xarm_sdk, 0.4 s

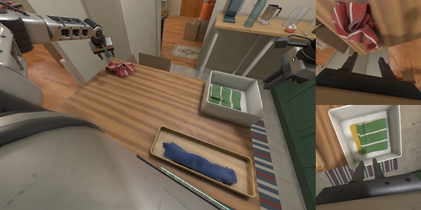R 586 -198 1051, 12 11 -99, 99 11 13, 25. L 517 627 976, 34 37 -87, -77 63 -4, 62. Base. Head 29 54. Camera 104 35 1340, 51 28 -81, 48 -88 0
right.set_servo_cartesian([586.4, -198.3, 1051.3, 172.4, -5.7, 97.2])
right.set_gripper_position(195)
left.set_servo_cartesian([516.9, 627.1, 976.4, -177.6, 29.9, -128.0])
left.set_gripper_position(479)
base.move(0.0, 0.0, 0.0)
head.move(28.6, 54.3)

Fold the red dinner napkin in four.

left.set_servo_cartesian([518.1, 632.6, 973.2, -177.9, 30.3, -130.1])
left.set_gripper_position(466)
base.move(0.0, 0.1, 0.0)
